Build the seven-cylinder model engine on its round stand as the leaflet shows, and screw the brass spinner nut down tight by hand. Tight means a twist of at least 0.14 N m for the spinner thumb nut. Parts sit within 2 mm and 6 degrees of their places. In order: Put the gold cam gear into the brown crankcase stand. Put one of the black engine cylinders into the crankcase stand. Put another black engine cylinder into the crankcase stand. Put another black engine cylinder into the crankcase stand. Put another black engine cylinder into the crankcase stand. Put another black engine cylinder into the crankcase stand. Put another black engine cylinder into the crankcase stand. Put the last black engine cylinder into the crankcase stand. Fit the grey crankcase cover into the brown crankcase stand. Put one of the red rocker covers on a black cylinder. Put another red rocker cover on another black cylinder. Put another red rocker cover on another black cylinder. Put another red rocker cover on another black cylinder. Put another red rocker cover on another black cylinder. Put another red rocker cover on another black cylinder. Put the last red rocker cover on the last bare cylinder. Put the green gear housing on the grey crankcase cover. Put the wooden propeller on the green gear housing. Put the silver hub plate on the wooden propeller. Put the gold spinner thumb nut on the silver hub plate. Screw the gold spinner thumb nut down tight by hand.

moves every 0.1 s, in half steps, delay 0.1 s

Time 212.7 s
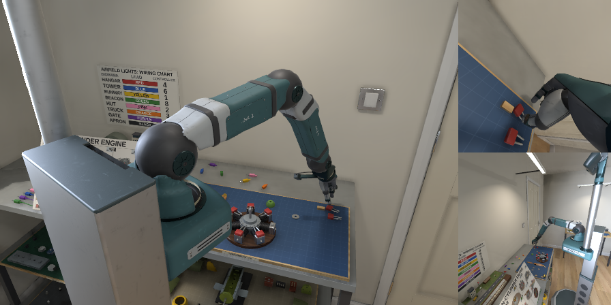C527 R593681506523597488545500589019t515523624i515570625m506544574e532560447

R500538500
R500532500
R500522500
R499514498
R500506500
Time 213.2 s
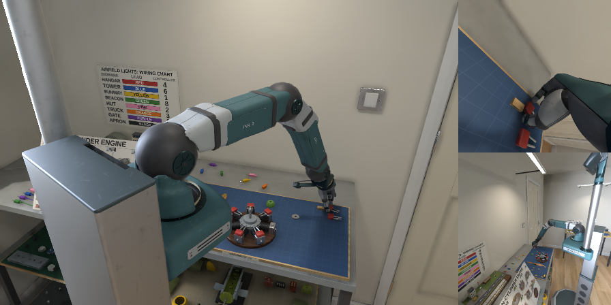C527 R593690506523597488545500589019t515523624i515570625m506544574e533568448

hold
hold
Rt500512500i501489500
Rt500504500i500497500
Rt500510498i501492498m500500497
Rt501517496i501488497
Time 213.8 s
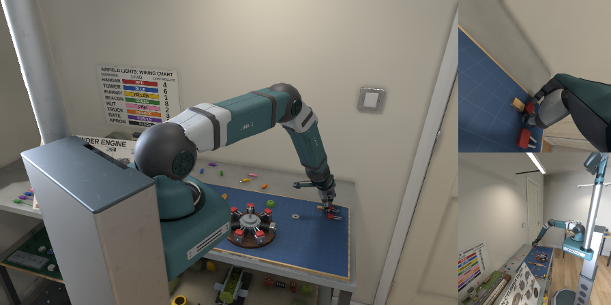C527 R593689506523597488545500589014t515525625i515565626m506544574e533568448

Rm500500497
Ri501491498m500500497
Rm500500497
Rm500500497
R503506503m500500497
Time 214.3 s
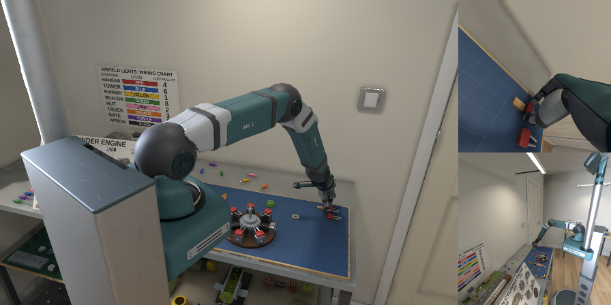C527 R593689506523597488545500589010t514527625i515561625m507544569e533568448

R507504505m500500497
R518504509
R526504513m500500497
R527504511
R523506509502502499500
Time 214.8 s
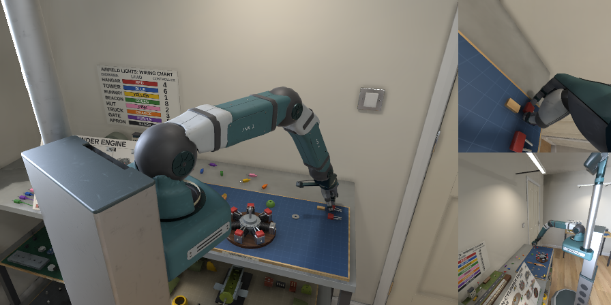C527 R596689508523597488546501589010t515528625i515562625m507544565e533570447

R514506507m500501498
R505506503
hold
hold
Rt500507499i501495499
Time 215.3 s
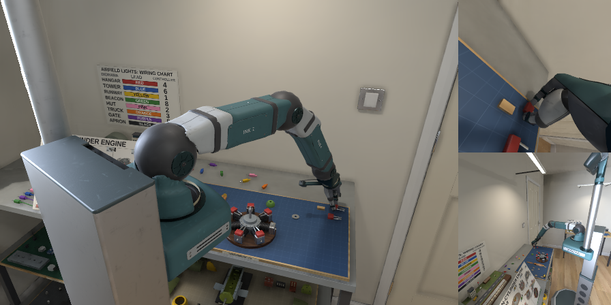C527 R599689508523597488546500589011t515527625i515562625m507545563e534572447

Rt499500500i500499500
Rt500498500i500502500
Rt500496500i500504500
Rt500495500i500507500m500500502
Ri500506500m500497504
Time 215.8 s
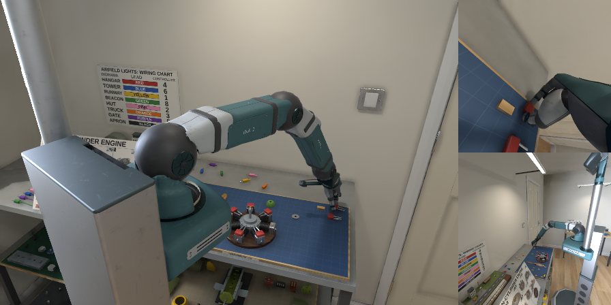C527 R599689509523597488546500589014t516525625i515565625m507545563e534573447

Rm500498508
Rt499496500m500499507
Rm499501506
R499504498t499496500m499501504
hold
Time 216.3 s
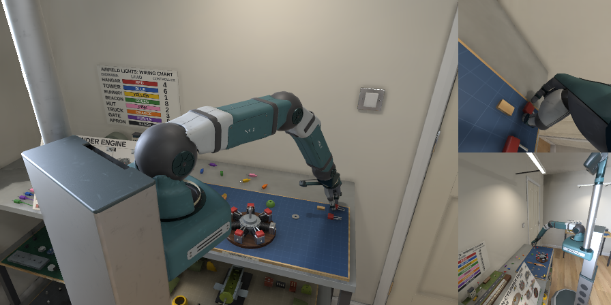C527 R599689509523597488546500589017t516524624i515570625m506543572e534573447

Rt499495500
R499498498t498495500m500500501
R499490498
R500476500503504503500t499498500
R503460500505512506500t501502500
R506452498509518511500t501503500
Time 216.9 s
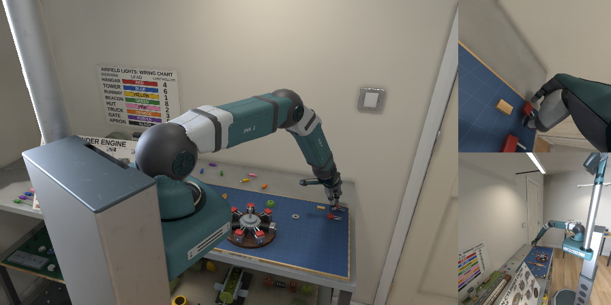C527 R599687509522597488547500588022t514520624i516570625m506543574e534570447

R507456496510522512500
R506470495509520511500
R505488496506514508500
R502500499504508505500
R502502499
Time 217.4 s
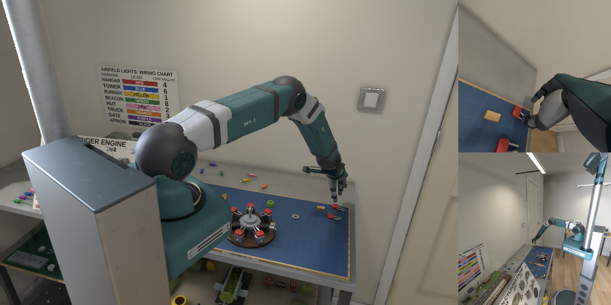C527 R600679508513599493560498580019t515523624i516570625m506543574e535563446

hold
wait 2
Rt500500501i499502501
Rt500492502i499510502
Rt500480502i499522501
Rt500471499i500529498
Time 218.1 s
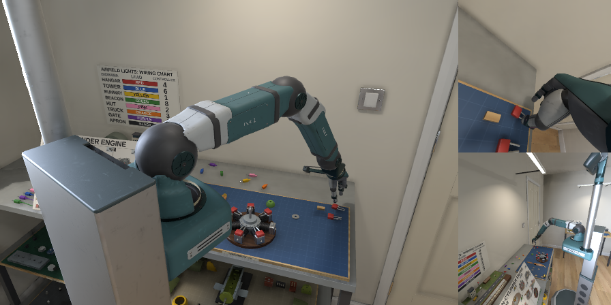C527 R600679508512599494562498579022t515521625i515574626m506543574e535563446

Rt501473497
Ri501515497
Rt500491498
hold
Rt500499500
R500502500t500516501i500488502
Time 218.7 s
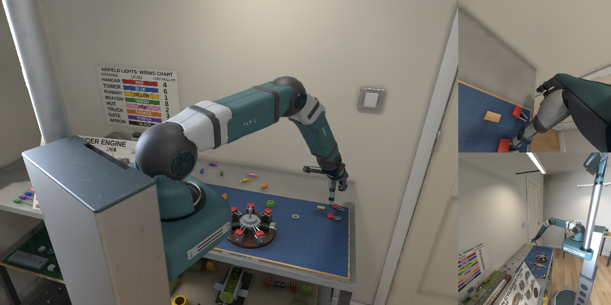C527 R600679508512599494562498579072t515487623i515606624m506543574e535563446

R500506500499498498500
R500512500497496497500t500514499i500487501
R497518500497494497500t500509494i500489492
R497524500496494495500t501511487i500489488
R500528500496492495500t501510484i501488483
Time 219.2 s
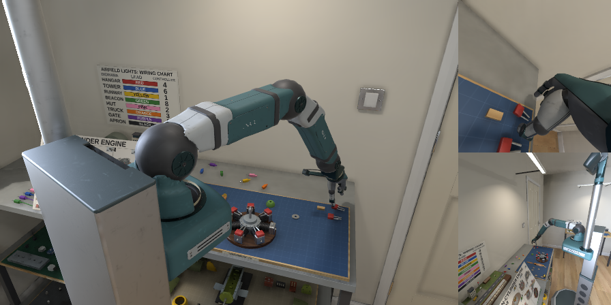C527 R600682508513599493559498581043t515507621i515586622m506543574e535565446

R500532500t501510487i501490488
R500534500499496498500t500505494i501491494
R499536498t500503498i500497499
R500534500i500499500
R500530500502500499500t500505499i500497499m500500499
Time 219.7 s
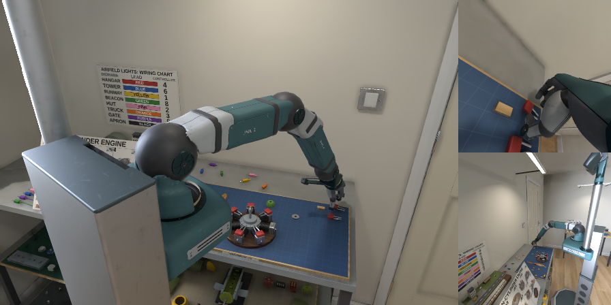C527 R600690508516598491556499583025t516518607i516573608m506543574e535573446

R500522500t500501499i501498499m500501500
R500512500t500504499i501494498m500500498
Rt500507498i501492497m500500497
Rt500509498i501491497
Rt501507499i501496499m500500497
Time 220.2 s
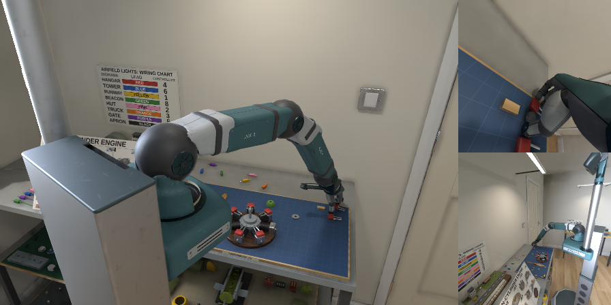C527 R600694508516598491556498583015t516525605i518566605m506543571e535578446

Rt501496502i499507503m500500502
Rt500494502i498509503
Ri499506503m500500504
Rt501509501i501490501
hold
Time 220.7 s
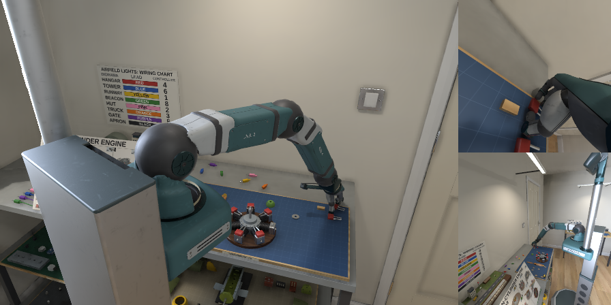C527 R600694508516598492556498583019t517523606i517571607m506543573e535577446

Ri501489500
Rt500502499i500499499
Rt500498498i501497498m500500499
Rt500501497i501495497m500500497
Rt500502497i501493497
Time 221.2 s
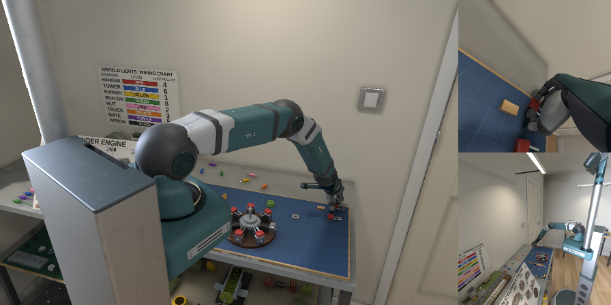C527 R600694508516598492556498583010t517529607i517565608m506543574e535577446

Rt500504498m500500497
R502496499t500505498i501493498m500500497
R502490499m500500497
R500472500m500500497
R497452500500502503500i501492497m500500497
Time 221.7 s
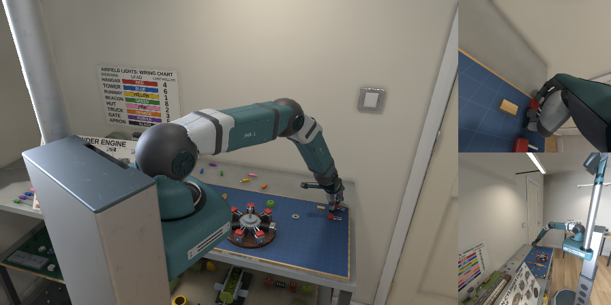C527 R600693508516598491556498583010t518529606i518564608m506543569e535577446

R493440495502510509500
R486442489502518519500t500503499i501494498m500500497
R472454482504532530500t500501499i501496498m500501498
R460470476505546540500i501495498
R452486470504558546500t499503498m500501499
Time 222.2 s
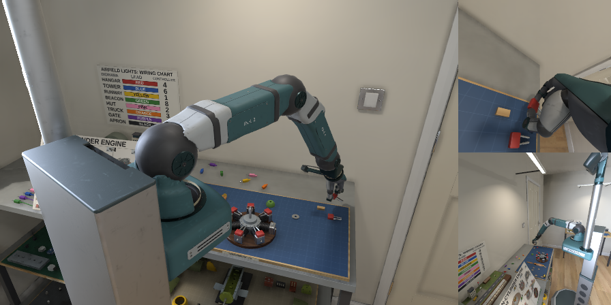C527 R595680505500600493569505572010t518529607i518564608m506544565e535562446

R449494467501564548500i501494497m500501499
R447498466498568548500t499504498
R445498465495570545500t500505498i501493497m500500499
R444498466491572543500
R444496466489572540500
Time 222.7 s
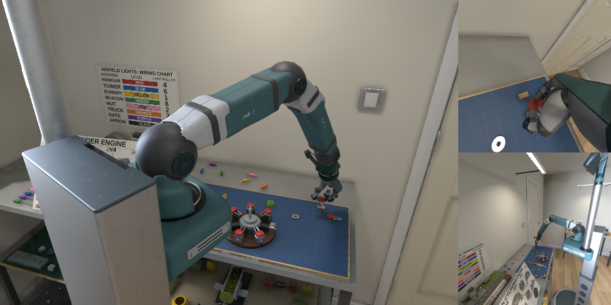C527 R580679497459591506589538524010t518529607i518564608m506545563e534554445

R444496466485574535500
R444498466481574534500
R445498467477572529500
R444498466473570527500
R442496467469570523500
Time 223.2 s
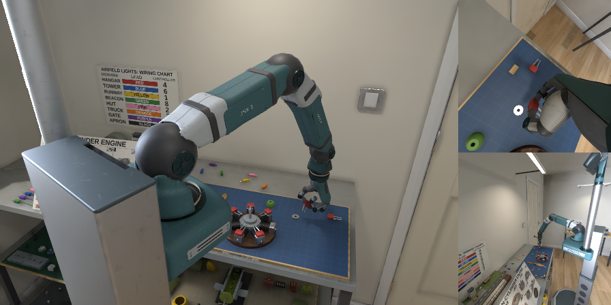C527 R565677489445579526570561462010t518529607i518564608m506545563e532549445

R442496467467570519500
R442496470463568515500
R441498468460566512500
R441498468457562507500
R442498467454560504500
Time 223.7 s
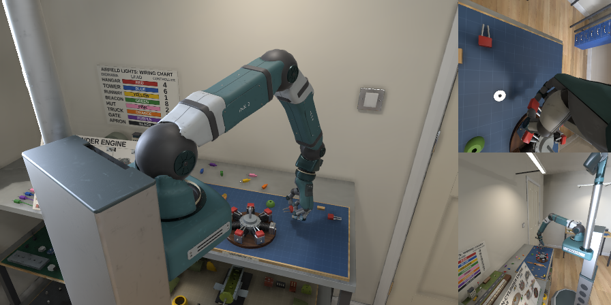C527 R552676482452581534529551419010t518529607i518564608m506545563e529548448

R442498470450558499500
R443500472448554496500
R450504474452546492500
R458508477460536492500
R472512484472524494500
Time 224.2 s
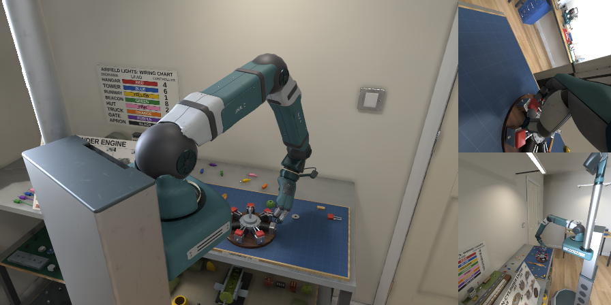C527 R537677473469594515480509402010t518529607i518564608m506545563e524551453

R484512490482512497500
R493510495492506499500
hold
hold
hold
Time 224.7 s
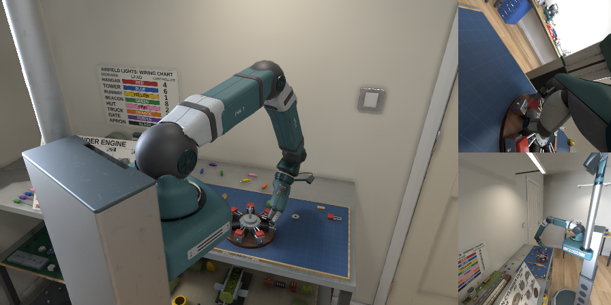C527 R535679471472596507471499404010t518529607i518564608m506545563e523556455

R499504498498500501500
R500510497497502500500
R500512497t500504498
R502510499499502498500
R500510500t500503498
R500510500
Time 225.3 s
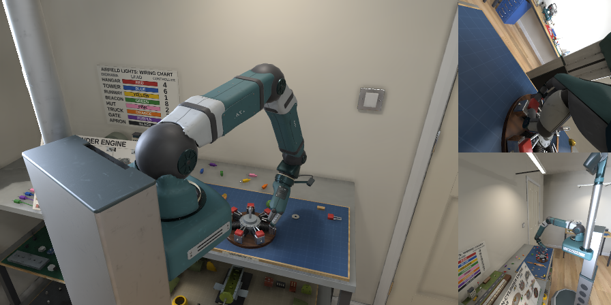C527 R535681471472596506470498405010t518529607i518563608m506545563e523558455

R500510500
R500508500
R499508498
R499508498
R499506498i501494497
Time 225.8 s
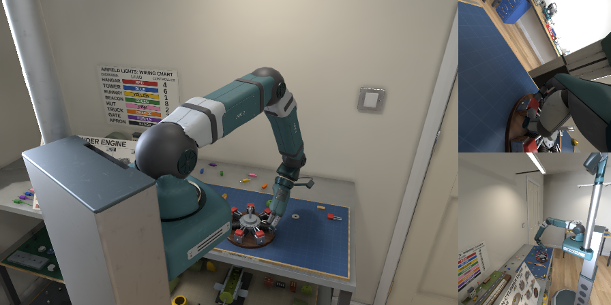C527 R534683471473596506470497405010t518529607i518563608m506545563e523560456

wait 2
Rt500501499i501497499
Rt500500501i500499500
Rt500498500i500502500
Rt499495500i499504500
Rt499493500i499508500m500499503
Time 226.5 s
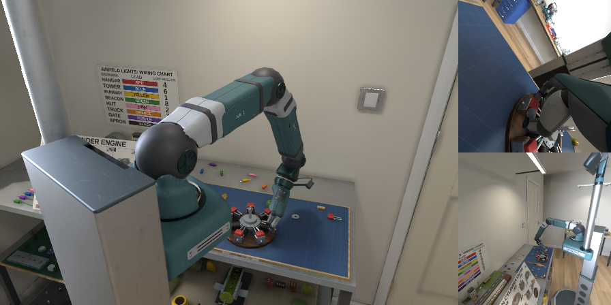C527 R534683471473596506470498405011t518529606i518564608m506545563e523560456

Rt499492501i499509501m500500506
Rt499493501i499505500m500500506
Ri500501500m500500506
Rt500499501i500499500m500499505
Rt500503500m500499504
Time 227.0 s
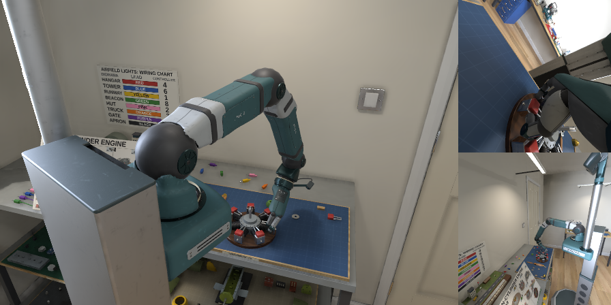C527 R534684471473596506470497405024t516519606i517573608m506544570e523560456

Rm500500503
hold
R500496500
R500488500
R500476500
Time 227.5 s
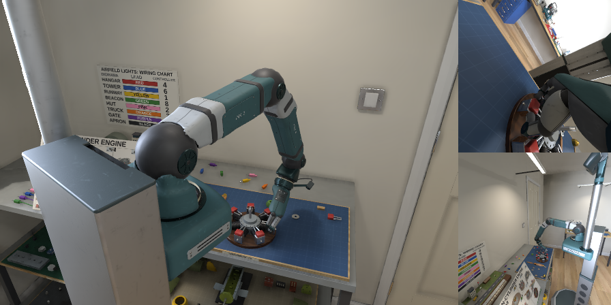C527 R534684471473596506470497405021t517522606i517572608m506544574e523560456

R500466500
R500464500
R500468500
R500478500
hold
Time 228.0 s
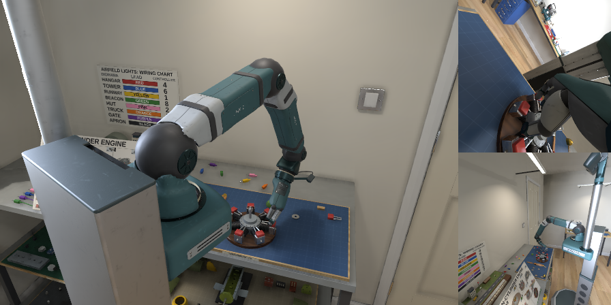C527 R534676471473596506470498405021t517522606i517572608m506544574e522553455

hold
hold
R504500502506496501500
R510500502513490503500
R521500506524480507500
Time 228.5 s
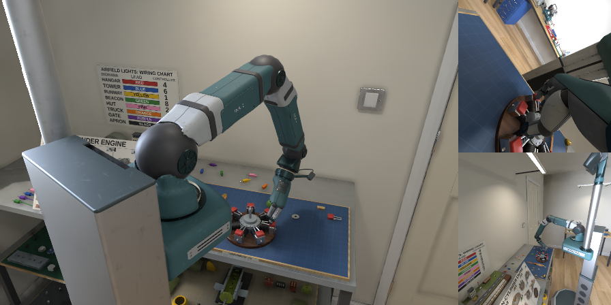C527 R534675471472596507471499404021t517522606i517572608m506544574e522552454

R529500510533470509500
R537502514542460510500
R543504514548450508500
R547506516551444505500
R547506516547442500500
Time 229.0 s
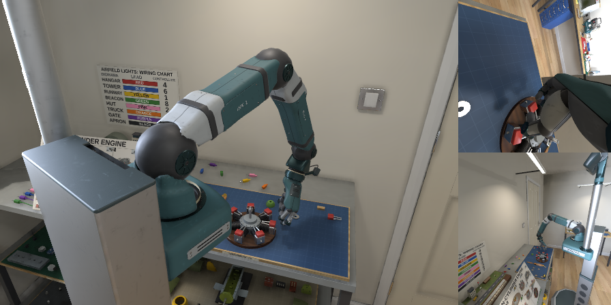C527 R542675474460588526498527404021t517522606i517572608m506544574e526547450

R545506517544438497500
R544506519542436494500
R545506517538434490500
R545506517535432486500
R545506517532432482500
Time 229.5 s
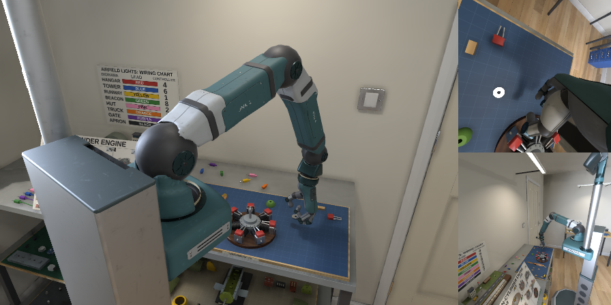C527 R554677479445578530551560438021t517522606i517572608m506544574e530545445

R544506519529430479500
R544506519525428474500
R545506517521428472500
R545506517519428469500
R544506519513428466500
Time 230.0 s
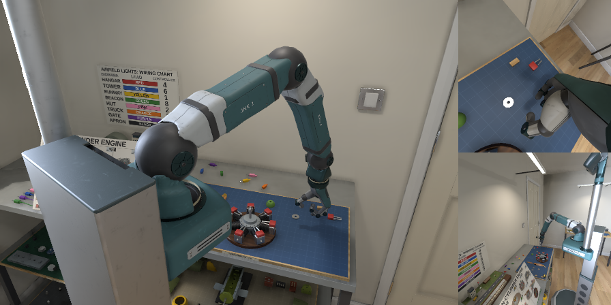C527 R566679483447584512584554496021t517522606i517572608m506544574e533545442

R544506519511426463500
R544506519507428461500
R545506517503428456500
R544506519500430453500
R544506519496432451500
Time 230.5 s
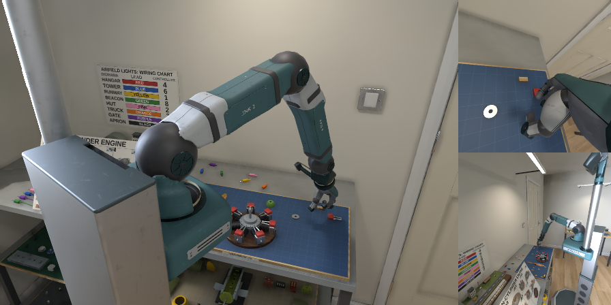C527 R579680487478597492581523555021t517522606i517572608m506544574e534548442

R542506517495434450500
R542508517491438448500
R540510517488442448500
R533514515489452452500
R524518511490464462500
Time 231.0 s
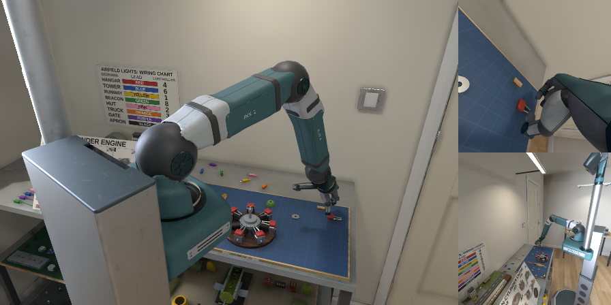C527 R591682491528595486544500590021t517522606i517572608m506544574e535553443

R516518507494478477500
R510516502497488487500
R503510500
hold
hold
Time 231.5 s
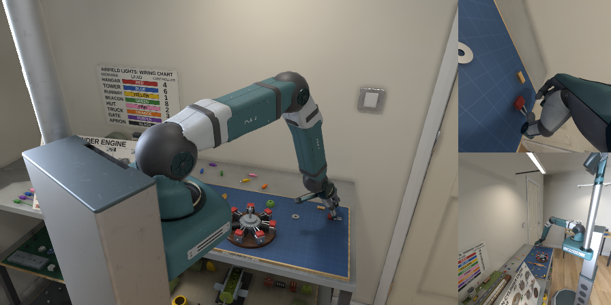C527 R595686492545588487530498595021t517522606i517572608m506544574e536560444

hold
R497504500
R496510501
R493520501500498500500
R491528502
R493530501
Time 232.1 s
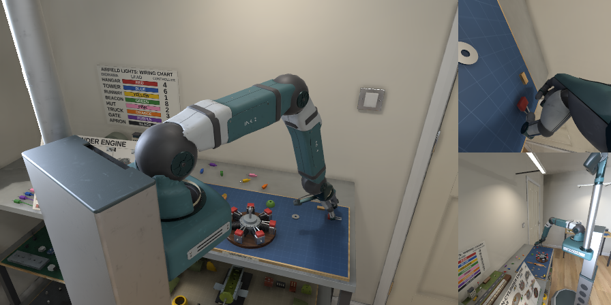C527 R594689492545589487530498595021t517522606i517572608m506544574e536561444

R496528501
R497524500
R498516501
hold
hold
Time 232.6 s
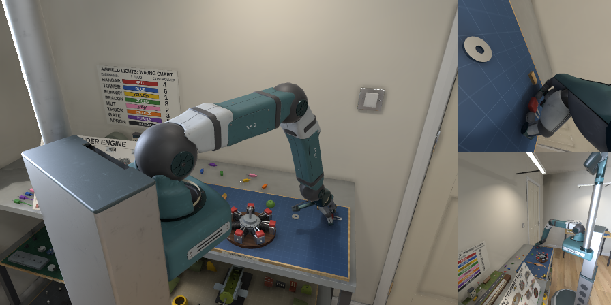C527 R593694493545589488530498595021t516522606i517572608m506544574e536567445

Rt501505500i501494500
Rt501511500i501488500
hold
Rt501508500i501490500
Rt500499500i500499499
Rt500497499i501497498m500500499
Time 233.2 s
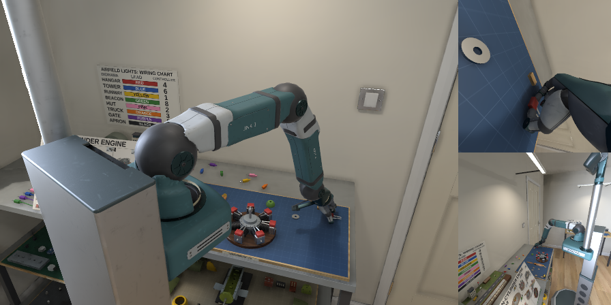C527 R593693493545588488530497595010t517530607i517565608m506544574e536567445

Rt500499498i501494497m500500497
Rt500501498i501493497
Rt501503499i501492498m500500497
R497498497t501505499m500500497
R497486497m500500497
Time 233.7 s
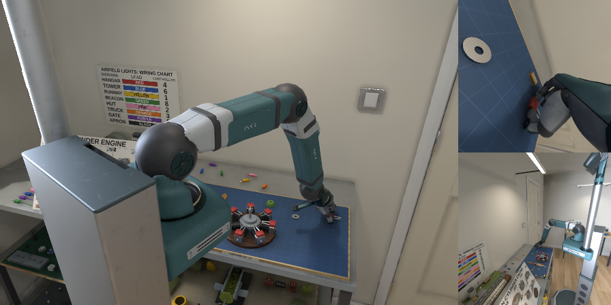C527 R593694493545589488530498595011t517528605i518564607m506544571e536567445

R500466497m500500497
R502444499t500503498i501495498m500500497
R500422500t500501499i501496499m500500497
R500408500
R496404498
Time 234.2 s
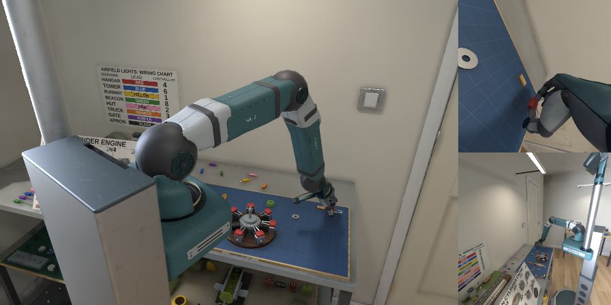C527 R593686493545588488530498595010t518529606i518564608m506544567e535557444

R486410496500498500500t500502499i501495498
R468428493t500503498m500501498
R449450488500496503500t500504498i501494497
R428472484500496503500i501493497
R411488480500494503500t500505498m500500499
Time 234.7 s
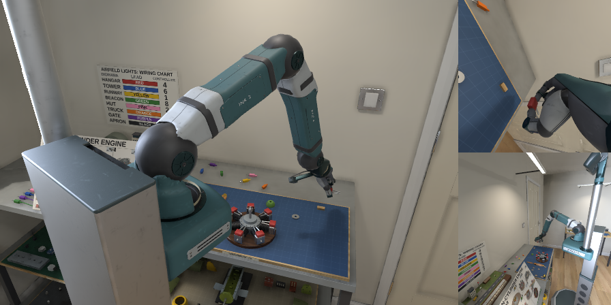C527 R587663491545589489528498596010t518529606i518564608m506545564e529537441

R401498477500492503500
R400500479501492504500t500505497
R398502480501490504500
R397502478501490504500
R397500478501488504500
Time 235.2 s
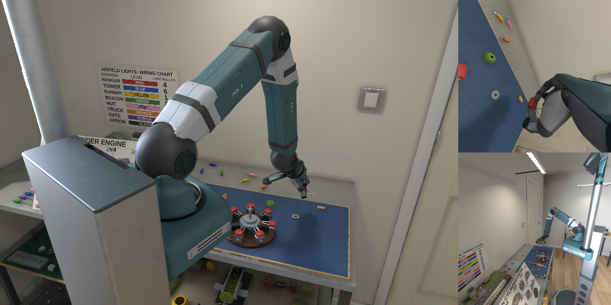C527 R562662486543590493521498598010t518529607i518564608m506545563e521529444

R397500478501488504500
R398502480500486503500
R398502480500486503500
R397502478501484504500
R395500480499484506500
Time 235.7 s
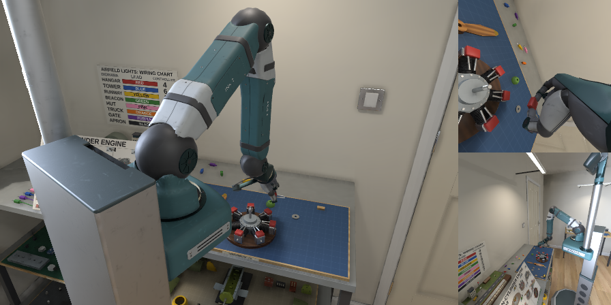C527 R539662481542591498511497599010t518529607i518564608m506545563e512525448

R395500480499482506500
R395502480500480503500
R401508480500480503500
R414516483500482503500
R432534486500484503500
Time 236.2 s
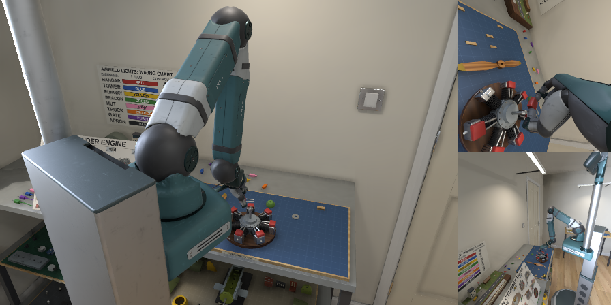C527 R513662476539592504496497600010t518529607i518564608m506545563e500526455

R451552491500488503500t500503498
R472564497t499501499i500495498
R487562500t499500499i500496498m500500501
R496550501m500500502
R499532498
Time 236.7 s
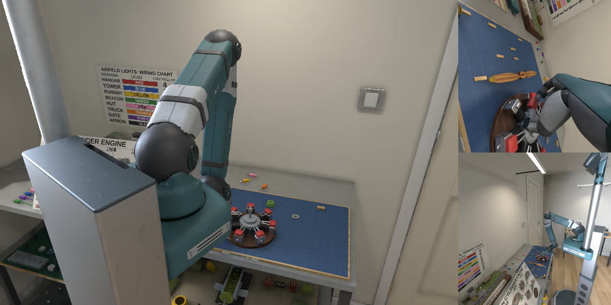C527 R500675474536593508486497599010t517529607i518563608m506545563e496540464

R499516498
hold
hold
hold
R503506503
R503512503499498498500m500499501
